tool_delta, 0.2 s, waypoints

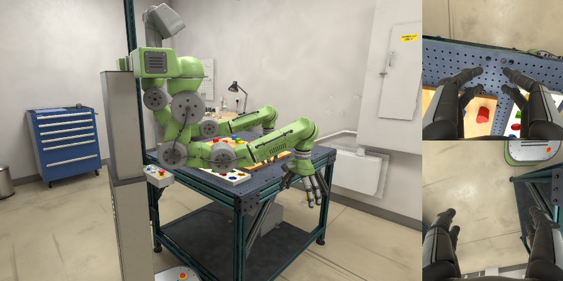R 327 435 831, 0 100 0, -46 0 89, 126, tips 18 -74 147, 18 74 147, -18 74 147, -18 -74 147. L 301 432 1203, 6 100 1, -65 5 -76, 34, tips 18 25 147, 18 -25 146, -18 -25 146, -18 25 147. Base. Camera 523, 0 25 97, 100 1 0

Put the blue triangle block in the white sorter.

R500500500500500500500 L367409499498500444501t500500500i500500500m500500500r500500500 B500499500
